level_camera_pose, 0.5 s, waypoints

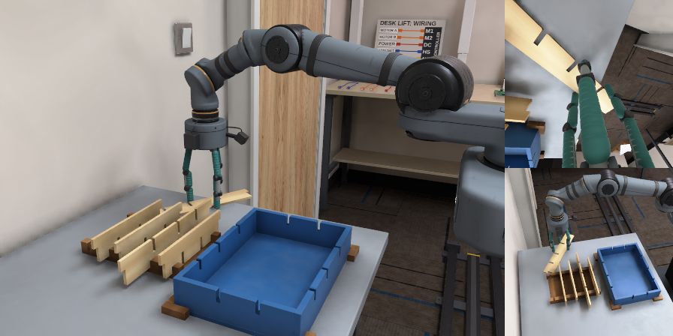R -109 435 1043, 0 100 0, -55 0 84, 73. Base. Camera 447, 0 32 95, 100 0 0
R473609511500600500445500584073 B500500500

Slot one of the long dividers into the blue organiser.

R473605511500600500446500584063
